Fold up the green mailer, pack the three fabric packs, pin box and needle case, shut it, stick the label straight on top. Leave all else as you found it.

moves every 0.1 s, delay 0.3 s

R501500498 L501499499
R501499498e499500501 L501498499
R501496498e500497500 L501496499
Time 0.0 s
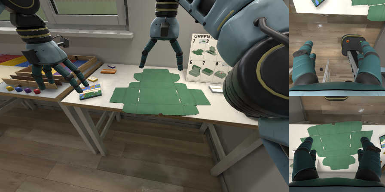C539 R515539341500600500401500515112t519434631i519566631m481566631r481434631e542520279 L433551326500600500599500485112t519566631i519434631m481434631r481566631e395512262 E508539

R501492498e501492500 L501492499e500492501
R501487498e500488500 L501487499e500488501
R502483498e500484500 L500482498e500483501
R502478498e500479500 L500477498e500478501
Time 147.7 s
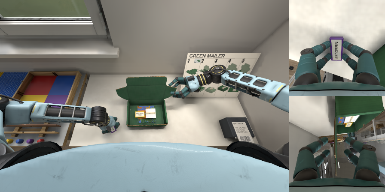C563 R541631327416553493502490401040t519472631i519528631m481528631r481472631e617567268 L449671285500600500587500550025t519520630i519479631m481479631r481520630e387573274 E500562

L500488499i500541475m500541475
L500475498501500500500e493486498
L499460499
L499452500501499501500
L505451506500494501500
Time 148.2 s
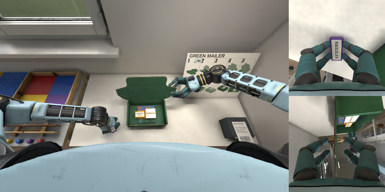C563 R541631326416553493502490401040t519472631i519528631m481528631r481472631e617567268 L450669285500600500587500550025t519520630i519479631m481479631r481520630e386571273 E500562

L513455514499488500500
L526464524499479500500
L538472532499471500500
L552484531500465500500
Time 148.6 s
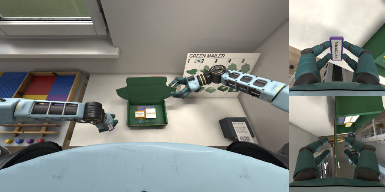C563 R541631327415553493502490401040t519472631i519528631m481528631r481472631e617567269 L450653286500600501585500553025t519520630i519479631m481479631r481520630e383565272 E500562

L561494525500462500500e551517547
L568501517500462500500
L571504512501462500500
L572505510501462499500
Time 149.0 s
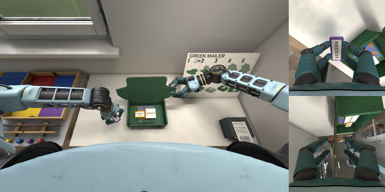C563 R541631326416553493502490401040t519472631i519528631m481528631r481472631e617567268 L464645296499600500562501578025t519520630i519479631m481479631r481520630e395568285 E500562

L569506510501464499500
L555511508501472499500
L539518505501480499500
L521527502501489499500
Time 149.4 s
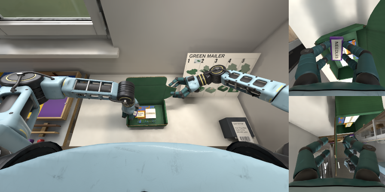C563 R541631326416553493502490401040t519472631i519528631m481528631r481472631e617567268 L488646301499600499521501598025t519520630i519479631m481479631r481520630e417577296 E500562

L508532500
L501531499
L498525499
L498516499
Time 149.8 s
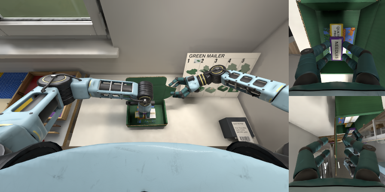C563 R541631326415553493502490401040t519472631i519528631m481528631r481472631e617567268 L501653303499600499498501600025t519520630i519479631m481479631r481520630e428583296 E500562

hold
L498502499
hold
hold
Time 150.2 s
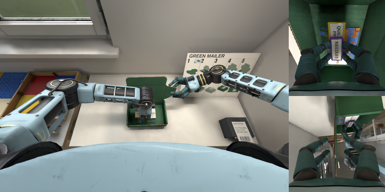C563 R541631326415553493502490401040t519472631i519528631m481528631r481472631e617567268 L502661303499600499498501600025t519520630i519479631m481479631r481520630e429585295 E500562

L499500499500500500500
hold
hold
Lt500475488i500541474m500541474
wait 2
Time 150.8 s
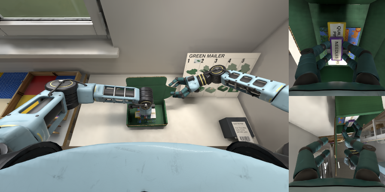C563 R541631326415553493502490401040t519472631i519528631m481528631r481472631e617567268 L502661303500600499497501600025t519520630i519479631m481479631r481520630e428585295 E500562

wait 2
Lt500482493i500531485m500531485r500470486
Lt500494498i500510497m500510497r500491497
Lt500501500i500499500m500499500r500501500
Lt500503500i500497500m500497500r500503500
Lt500505500i500495500m500494500r500505500
Lt500514501i500487500m500486500r500514500
Lt500512501i500489500m500485500r500515500
Lt500508501m500487500r500515500
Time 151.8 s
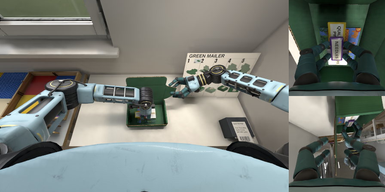C563 R541631326415553493502490401040t519472631i519528631m481528631r481472631e617567268 L502661303500600499498501600032t519524630i519475631m481476631r481524631e428585295 E500562

Lt500502500i500497500m500497500r500511500
L500499499m500501500r500502500
Lr500497500
Lm500502500r500495500
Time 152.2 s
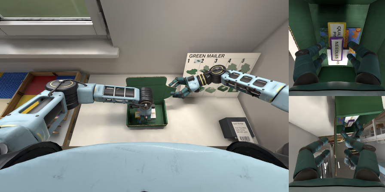C563 R541631326415553493502490401040t519472631i519528631m481528631r481472631e617567268 L502661303500600499498501600054t519535631i519465631m481462631r481539631e428585295 E500562

hold
hold
hold
hold
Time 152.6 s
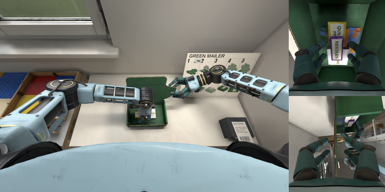C563 R541631326415553493502490401040t519472631i519528631m481528631r481472631e617567268 L502661303500600499498501600054t519535631i519465631m481464631r481536631e428585295 E500562

L498499499
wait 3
L498487500
L497475500
L495465501
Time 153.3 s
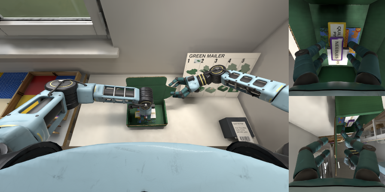C563 R541631326415553493502490401040t519472631i519528631m481528631r481472631e617567268 L502661303500600499498501600054t519535631i519465631m481465631r481536631e428585295 E500562

L490465500500500498500
L479473499500500494500
L464483497499500489500
L445490496499499483500
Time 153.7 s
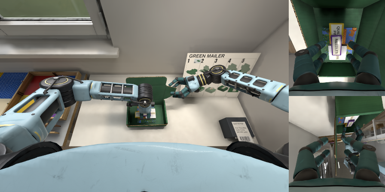C563 R541631326415553493502490401040t519472631i519528631m481528631r481472631e617567268 L500651303501600500498500600054t519535631i519465631m481465631r481536631e425581297 E500562

L430493495498499478500
L421494495498499475500
L417494495498499474500
L418494496498498474500
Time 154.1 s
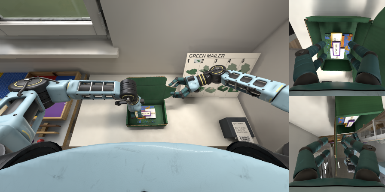C563 R541631326415553493502490401040t519472631i519528631m481528631r481472631e617567268 L485646303518598499497502600054t519535631i519465631m481465631r481536631e401577287 E500562

L422492500499498474500
L437486510499498474500
L455479522500497474500
L477470537500497474500
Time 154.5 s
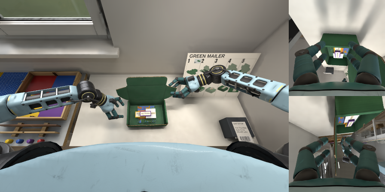C563 R541631327415553493502490401040t519472631i519528631m481528631r481472631e617567269 L459644302547588496497506600054t519535631i519465631m481465631r481535631e378565260 E500562

L494464548500498474500
L505462550500499476500
L512466545499499479500
L517480532500499485500e510511523
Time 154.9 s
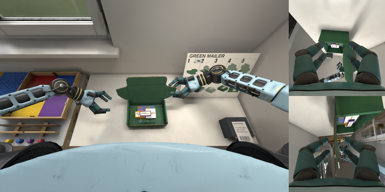C563 R541631327416553493502490401040t519472631i519528631m481528631r481472631e617567269 L448634312571570496497508600054t519535631i519465631m481465631r481535631e375561255 E500562

L522494519500499490500
L525506508
L527512503
L527515500
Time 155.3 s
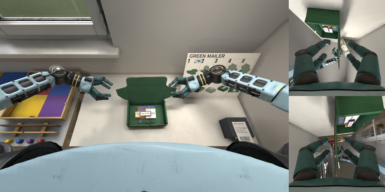C563 R541631326416553493502490401040t519472631i519528631m481528631r481472631e617567268 L454626325584555496498510600054t519535631i519465631m481465631r481535631e379565262 E500562

L525515499
L518510498
hold
hold
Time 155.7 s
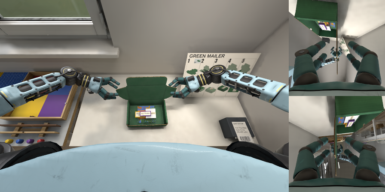C563 R541631326416553493502490401040t519472631i519528631m481528631r481472631e617567268 L463630326585553496498510600054t519535631i519465631m481465631r481535631e382569267 E500562

L500500499
hold
hold
Rt500505500i500495500m500495500r500505500 Lt500495500i500505500m500505500r500495500
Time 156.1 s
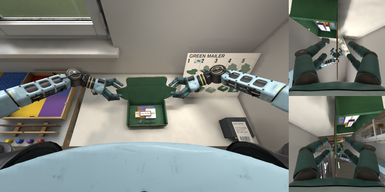C563 R541631326416553493502490401040t519472631i519528631m481528631r481472631e617567268 L465632325585553497498510600054t519535631i519465631m481465631r481535631e382570268 E500562

L500499499
Rt500505500i500495500m500495500r500505500 Lt500495500i500505500m500505500r500495500
Rt500505500i500495500m500495500r500505500 Lt500495500i500505500m500505500r500495500
Rt500505500i500495500m500495500r500505500 Lt500495500i500505500m500505500r500495500
Rt500505500i500495500m500495500r500505500 Lt500495500i500505500m500505500r500495500
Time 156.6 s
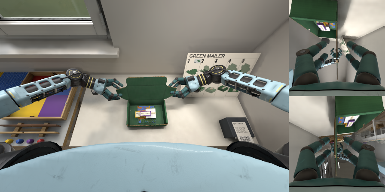C563 R541631326416553493502490401031t519477631i519523631m481524631r481477631e617567268 L465632325585553497498510600045t519530631i519469631m481469631r481531631e382570268 E500562

Rt500505500i500495500m500495500r500505500 Lt500495500i500505500m500505500r500495500
Rt500505500i500495500m500495500r500505500 Lt500495500i500505500m500505500r500495500
Rt500505500i500495500m500495500r500505500 Lt500495500i500505500m500505500r500495500
Rt500505500i500495500m500495500r500505500 Lt500495500i500505500m500505500r500496500
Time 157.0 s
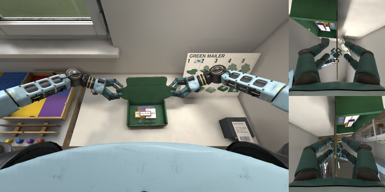C563 R541631326416553493502490401019t519483631i519518631m481518631r481482631e617567268 L465632325585553497498510600034t519524631i519474631m481474631r481526631e382570268 E500562

Rt500505500i500495500m500495500r500505500 Lt500495500i500505500m500505500r500496500
Rt500505500i500495500m500495500r500505500 Lt500495500i500505500m500505500r500496500
Rt500501500i500495500m500495500r500505500 Lt500495500i500505500m500505500r500496500
Rt500499500i500495500m500495500r500505500 Lt500495500i500505500m500505500r500496500
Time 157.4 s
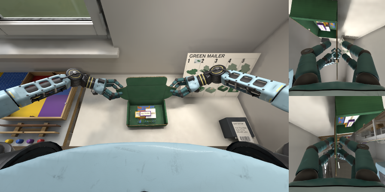C563 R541631326416553493502490401008t519488631i519512631m481513631r481488631e617567268 L465632325585553497498510600022t519518631i519480631m481480631r481521631e382570268 E500562

Ri500495500m500495500r500505500 Lt500495500i500505500m500505500r500496500
Rt500505498i500494497m500494497r500506497 Lt500495500i500505500m500505500r500496500
Rt500515493i500481489m500481489r500520489 Lt500495500i500505500m500505500r500496500
Rt500522488i500471479m500470479r500531478 Lt500495500i500505500m500505500r500496500
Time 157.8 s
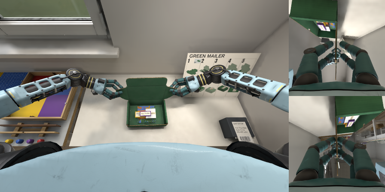C563 R541631326416553493502490401002t519489631i519507631m481508632r481491632e617567268 L465632325585553497498510600010t519512631i519485631m481485631r481516631e382570268 E500562

Rt500523486i500468476m500467475r500534475 Lt500495500i500505500m500505500r500496500
Rt500522487r500533476 Lt500498500i500505500m500506500r500501500
Rm500468476 Lt500495498i500508497m500508497r500494498
Rt500521488 Lt500486492i500521488m500521488r500481490
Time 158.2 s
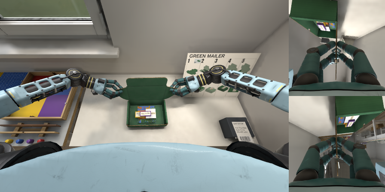C563 R541631326416553493502490401000t519493630i519505630m481506630r481493630e617567268 L465632325585553497498509600001t519507631i519490631m481490632r481512631e382570268 E500562

Lt500477485i500531478m500531478r500469481
Lt500476484i500533476m500532476r500471481
Lr500473482
Lm500531477
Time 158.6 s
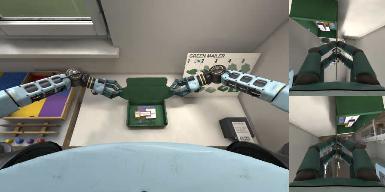C563 R541631326416553493502490401000t519493630i519505630m481506630r481493630e617567268 L465632325585553497498509600000t519506631i519493631m481493631r481507629e382570268 E500562

Lt500478486
Le500496503
Le500489507
Le501484511
Le502480514
Le503478515
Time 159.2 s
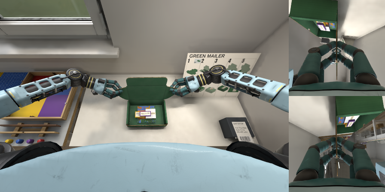C563 R541631326416553493502490401000t519493630i519505630m481506630r481493630e617567268 L465632325585553497498509600000t519506630i519493631m481494630r481506629e382569269 E500562

Le504479515
Le505479515
Le507477517
Le508477517
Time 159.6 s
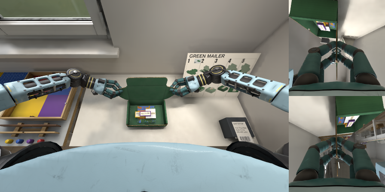C563 R541631326416553493502490401000t519493630i519505630m481506630r481493630e617567268 L465632325585553497498509600000t519506630i519493631m481494630r481506629e383562273 E500562

Re499496504
Re499490506
Re498484510
Re497482512
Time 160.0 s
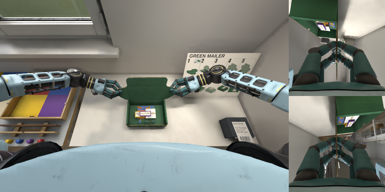C563 R541631326416553493502490401000t519493630i519505630m481506630r481493630e617567268 L465632325585553497498509600000t519506630i519493631m481494630r481506629e385554278 E500562

Re496482513
R500499499500501500500e496482512 L500499499500499500500
R500499495500509499500e505484496 L501499495500490501500
R498499489501521498500e515487478 L504497490499478502500e483503472
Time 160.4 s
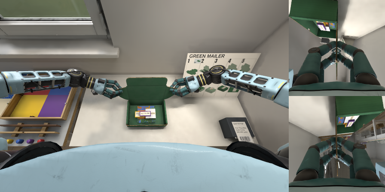C563 R541631326415553493502490401000t519493630i519505630m481506630r481493630e617561272 L465632325585553497498509600000t519506630i519493631m481494630r481506629e385554278 E500562

R497498485501530497500e520490465 L506496485500469503500e479504463
R495498482501534497500e519491463 L508495483500465503500
R493499484501535497500e514492470 L510496484500464502500
R490499487501535497500 L511496487500464502500
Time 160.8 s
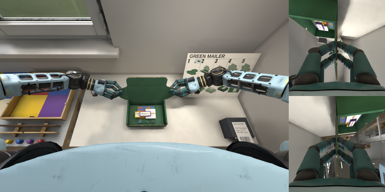C563 R541631325416554506487490401000t519493630i519505630m481506630r481493630e620556266 L466632324583555509483510598000t519506630i519493630m481494630r481506629e381554270 E500562

R488499488501536498500 L512497488500464502500e497508493
R487499487501536498500e499500502 L512497488501465503500e502518500
R487500487501536498500m500469477e496512508 L513498487501465503500e507527509
R487501487501535497500e492524515 L513498487502465503500e517535521
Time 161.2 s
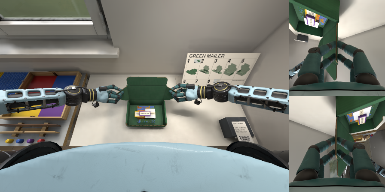C562 R539631322428557539448493415000t519493630i519505630m481505630r481493630e624553259 L468631321570557542444508582000t519506630i519493631m481494630r481507629e377554265 E500562

R487501487503535497500e486535523 L515499487503464503500
R486501487505535498500e477546531 L515500487505464502500
R486503485507535500500e467553537 L516501486508465501500
R486505484510534501500 L515503485511465500500
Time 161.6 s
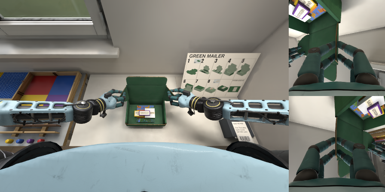C562 R536631318453558566417496444000t518493630i519505630m481505630r481493630e622559263 L471631317544559567415505552000t519505630i519493631m481494630r481507629e382564270 E500562

R486508482515533502500 L515505483515467499500
R487510480519530503500 L514508480519469498500e561568497
R489516478524524505500e450568493 L511513477525476498500e551565476
R492522476529517505500e461564471 L507518474530483498500e539559460
